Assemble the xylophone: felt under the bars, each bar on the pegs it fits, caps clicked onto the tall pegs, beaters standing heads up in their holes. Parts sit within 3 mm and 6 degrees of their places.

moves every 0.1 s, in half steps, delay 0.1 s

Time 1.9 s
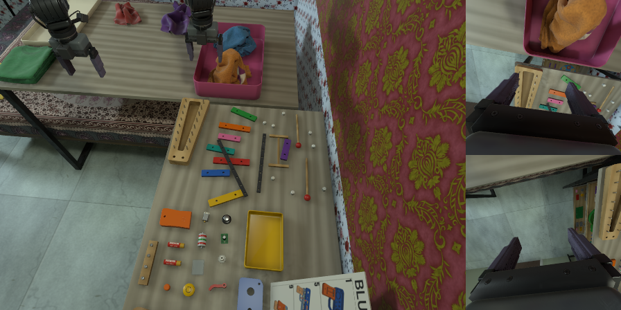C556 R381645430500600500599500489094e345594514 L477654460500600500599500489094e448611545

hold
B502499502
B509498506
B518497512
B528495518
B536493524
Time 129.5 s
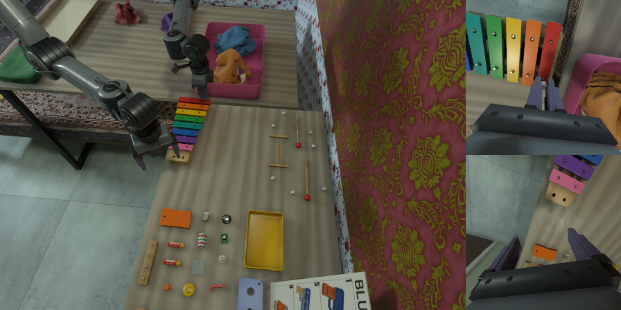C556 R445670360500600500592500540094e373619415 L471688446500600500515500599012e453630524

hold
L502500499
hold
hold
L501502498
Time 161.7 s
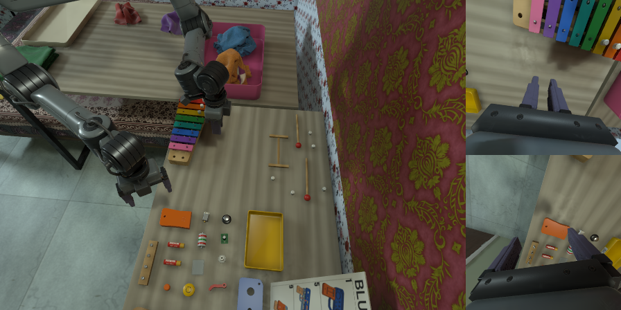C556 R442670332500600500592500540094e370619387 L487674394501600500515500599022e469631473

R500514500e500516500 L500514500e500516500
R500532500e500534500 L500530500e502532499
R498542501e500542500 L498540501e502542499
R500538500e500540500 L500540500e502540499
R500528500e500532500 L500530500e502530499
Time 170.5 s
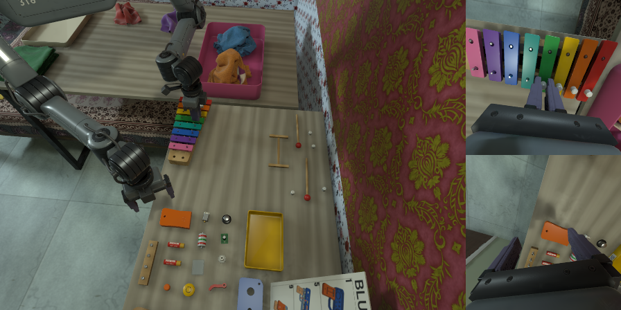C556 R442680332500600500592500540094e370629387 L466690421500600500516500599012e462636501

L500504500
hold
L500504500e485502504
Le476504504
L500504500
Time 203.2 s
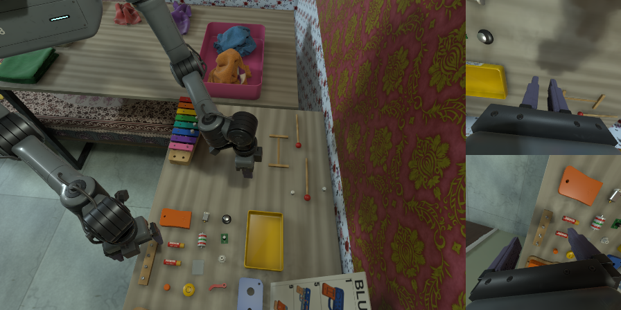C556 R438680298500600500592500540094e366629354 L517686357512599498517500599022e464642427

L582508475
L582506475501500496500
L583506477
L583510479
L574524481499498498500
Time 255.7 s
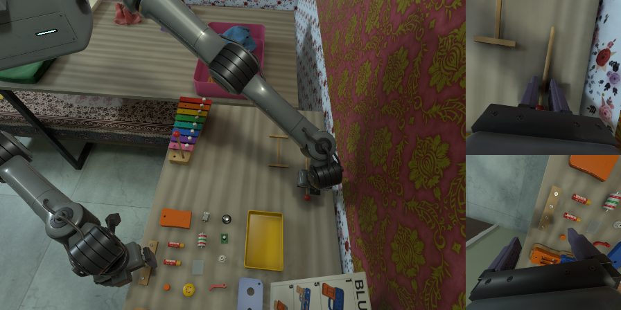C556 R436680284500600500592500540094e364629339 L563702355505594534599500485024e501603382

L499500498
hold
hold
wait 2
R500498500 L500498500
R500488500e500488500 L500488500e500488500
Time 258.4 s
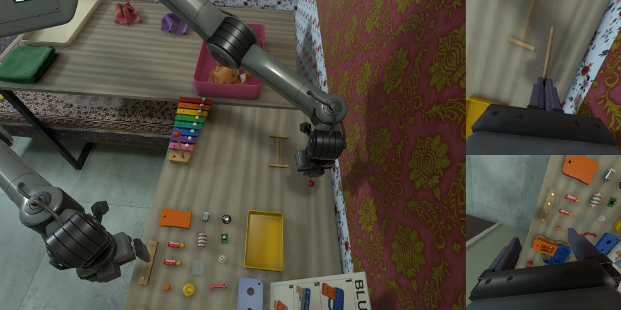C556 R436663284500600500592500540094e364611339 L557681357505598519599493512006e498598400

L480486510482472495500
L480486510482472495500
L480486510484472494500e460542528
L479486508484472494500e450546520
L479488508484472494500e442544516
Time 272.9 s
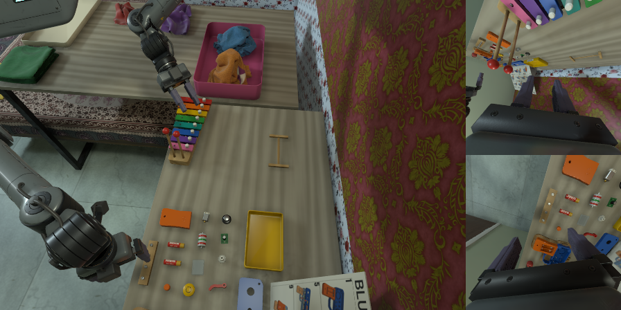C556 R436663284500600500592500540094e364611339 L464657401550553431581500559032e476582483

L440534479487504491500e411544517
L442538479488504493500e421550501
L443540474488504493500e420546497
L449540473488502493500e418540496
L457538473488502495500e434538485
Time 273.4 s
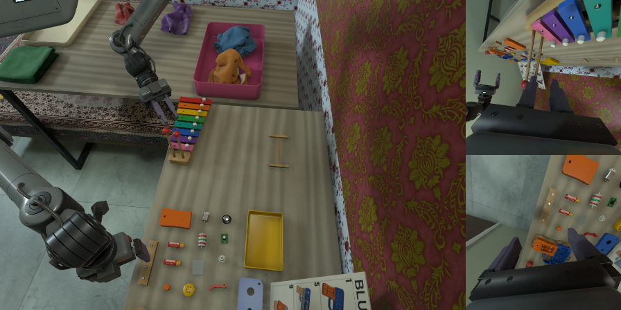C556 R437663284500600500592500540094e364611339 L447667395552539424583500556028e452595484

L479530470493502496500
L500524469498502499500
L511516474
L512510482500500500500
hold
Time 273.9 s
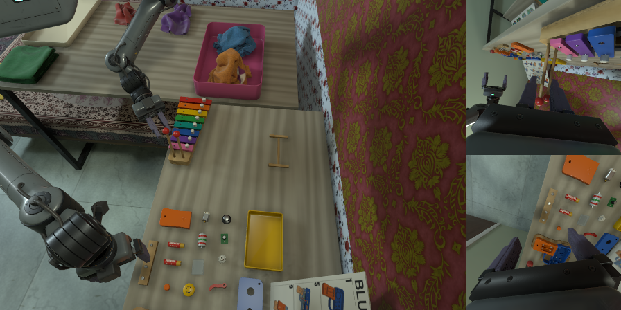C556 R437663284500600500592500540094e364611339 L445674388552534422583501555028e447601480

L501502498
hold
hold
L501500498
L505500495
L509500489
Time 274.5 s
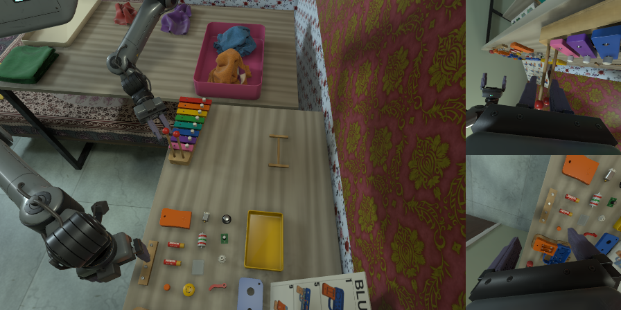C556 R436663284500600500592500540094e364611339 L445675387552534422583501556028e447601479

L511500487
L510500485
L509500487
L506500490
L505500495
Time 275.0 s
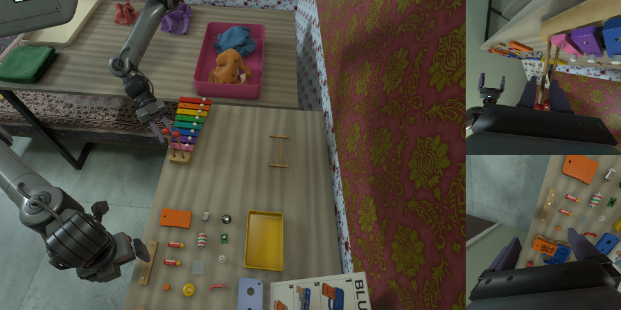C556 R436663284500600500592500540094e364611339 L448675383552534422583501556028e448602478

hold
hold
hold
L500500500500500500497
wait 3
L500498500500500500497
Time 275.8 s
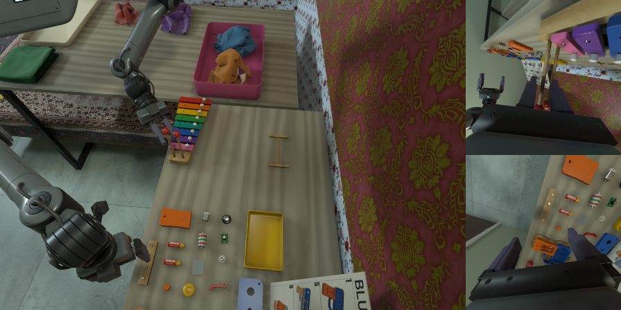C556 R436663284500600500592500540094e364611339 L448675383552534422583501556025e449602478

hold
L500500500500500500497
hold
L500500500500500500497
hold
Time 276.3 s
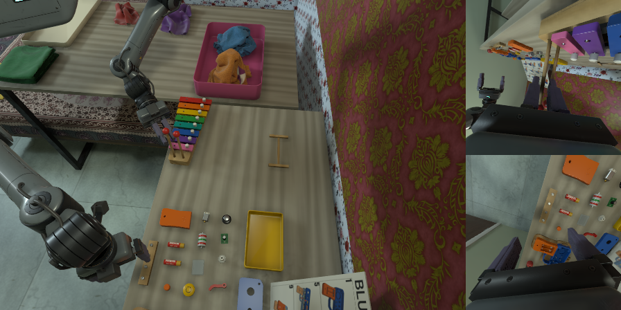C556 R436663284500600500592500540094e364611339 L448675383552534422583501556016e449602478

L500500500500500500497
hold
L500500500500500500497
hold
L500500500500500500497
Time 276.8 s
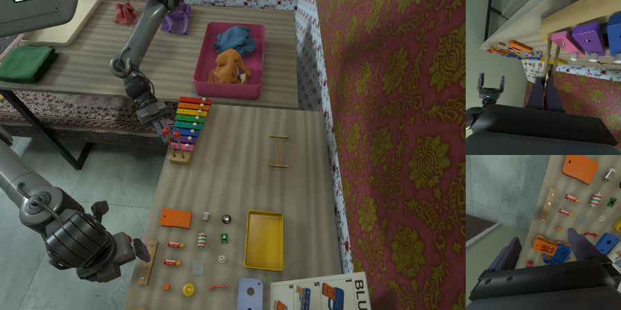C556 R436663284500600500592500540094e364611339 L448675383552534422583501556010e449602478

hold
hold
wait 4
L499500498
L499502496502500499500
L499500496504500501500
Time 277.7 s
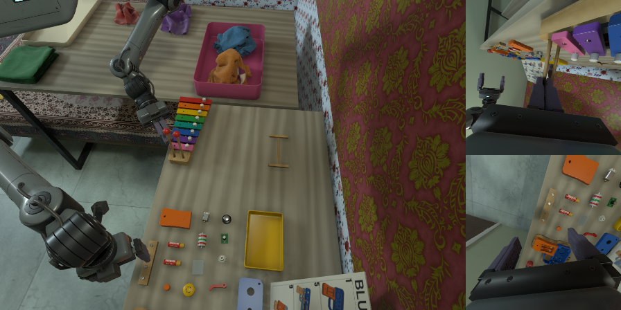C556 R436663284500600500592500540094e364611339 L448675382552534422583501556007e449602478

L501500496504500501500
L501500498504500501500
hold
hold
hold
L499500498502500499500
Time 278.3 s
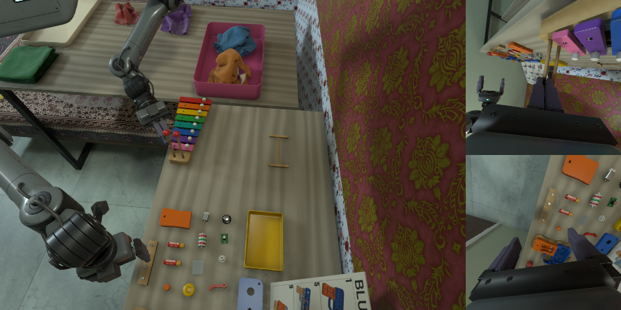C556 R436663284500600500592500540094e364611339 L448675382552537423583500556007e449602478

L501500498
hold
L501502498501500502500
hold
hold
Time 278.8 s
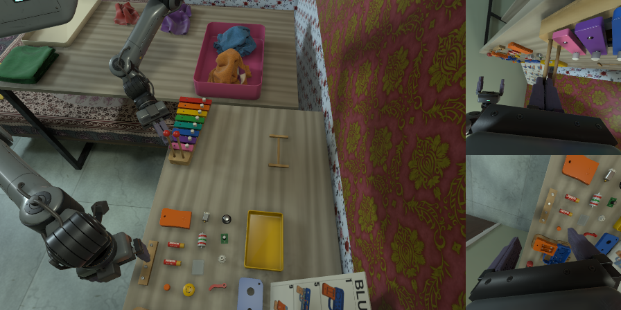C556 R437663284500600500592500540094e364611339 L449675381552538423583499556007e450602478

hold
L500502500502500499521
hold
hold
hold
hold
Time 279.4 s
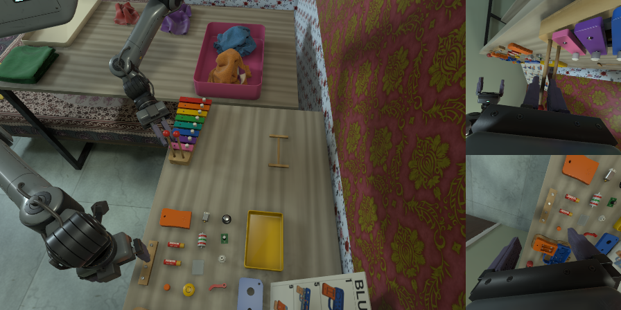C556 R436663284500600500592500540094e364611339 L449675381552539424583499556028e450602478

hold
hold
hold
hold
hold
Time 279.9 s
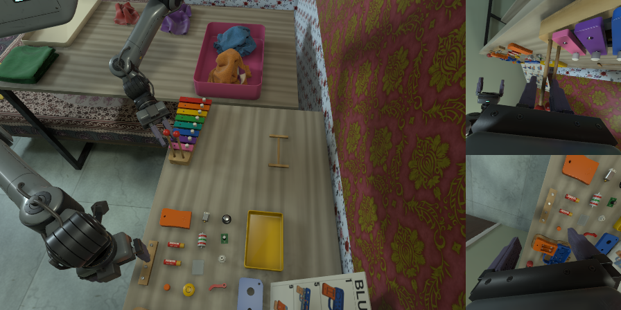C556 R436663284500600500592500540094e364611339 L449675381552539424583499556028e450602478

L499500502
L497500505
L494498508
L493498510
L491498511
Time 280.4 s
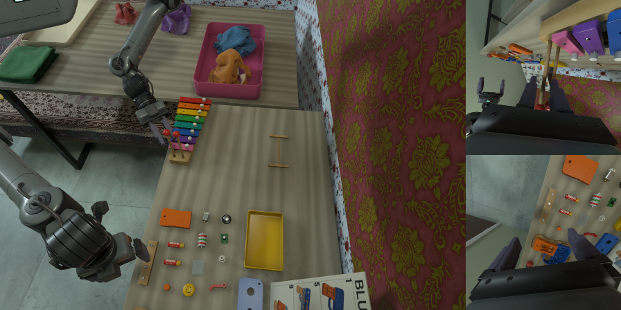C556 R436663284500600500592500540094e364611339 L448675383552539424583499556028e449602479

L491498513
L492498515
L492500515
L491500511
L492498508
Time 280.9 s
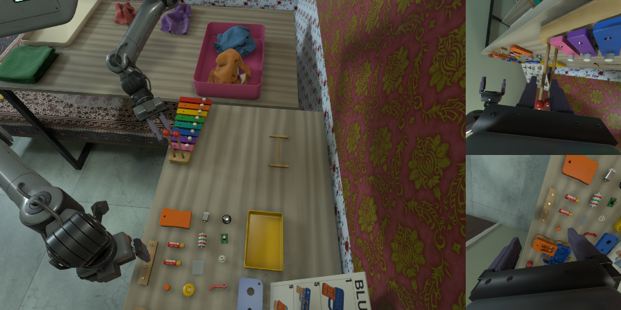C556 R436663284500600500592500540094e364611339 L445674386552539424583499556028e448600480

L496498507
L499500504
hold
L500500500
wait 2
L496496507
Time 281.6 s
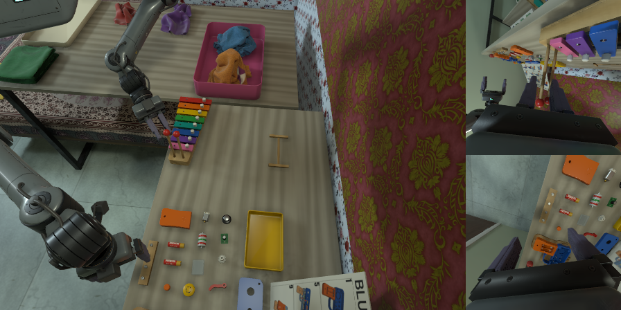C556 R436663284500600500592500540094e364611339 L444674387552539424583499556028e447600481

L492490515
L494482524501500502500
L500474529
L515470533503498503500
L530470533507498504500
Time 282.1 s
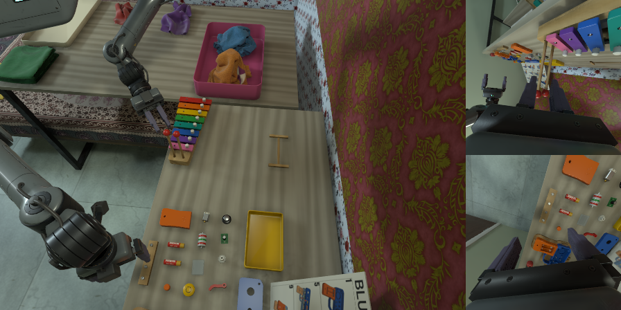C556 R436663284500600500592500540094e364611339 L444669394551541424583500556028e450594485

L538470533508498506500e552460515
L540470532508496506512e555460512
L542472530508496506500
L542474526508496506524
L547474518508498506500
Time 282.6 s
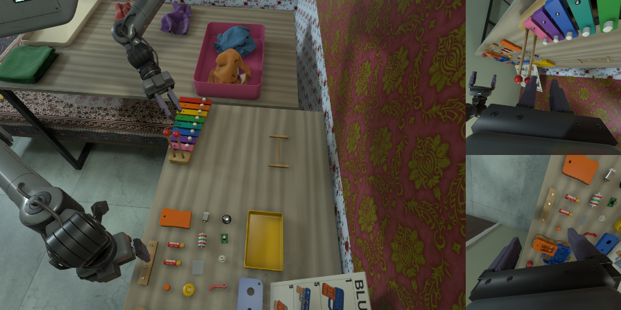C556 R436663284500600500592500540094e364611339 L456661403551550430581500558035e465582489

L553476510508498506529
L555480505508496506500
L556480501508496506512
L554480501508498506500
L557480503508498506512
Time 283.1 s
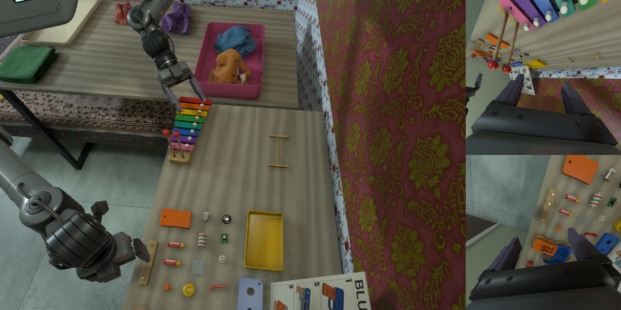C556 R436663284500600500592500540094e364611339 L471654404549558435580501560075e483570484

L557480503508496506500e583460448
L554480501510496506507e588462430
L550482501507498504500e578462428
L542486501505498505500e561464437
L528490503505498503500e541474453
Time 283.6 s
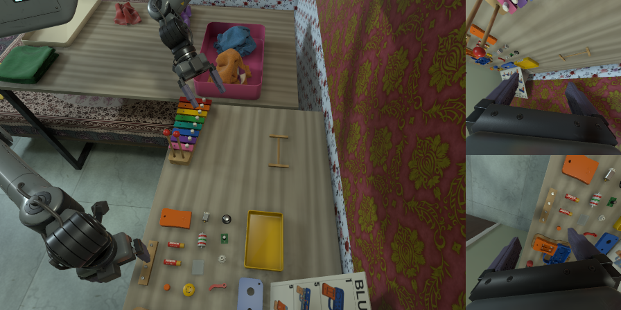C556 R437663284500600500592500540094e364611339 L485649405546565440578501562094e505559467

L518492503504498501500
L511498501
hold
L500500500
hold
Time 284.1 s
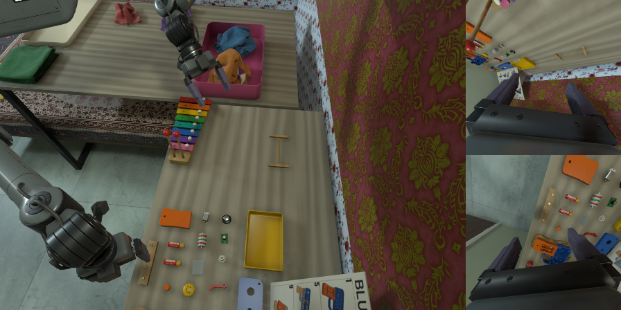C556 R436663284500600500592500540094e364611339 L487649405547567442578500563094e508557463

hold
hold
hold
hold
hold
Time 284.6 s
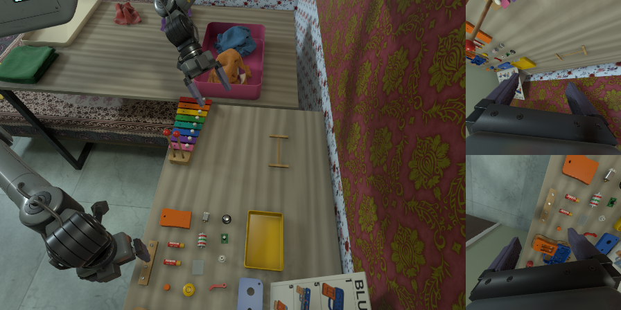C556 R436663284500600500592500540094e364611339 L487649405547567442578500563094e508557463

hold
hold
hold
hold
hold
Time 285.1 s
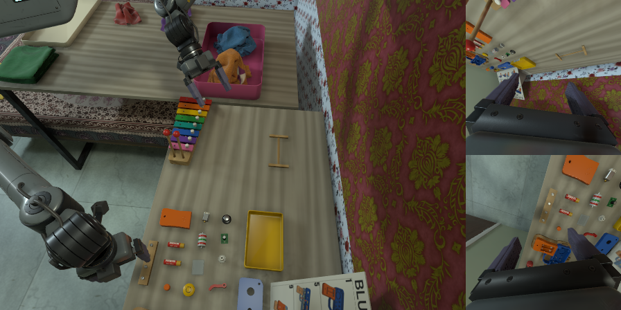C556 R436663284500600500592500540094e364611339 L487649405547567442578500563094e508557463

done
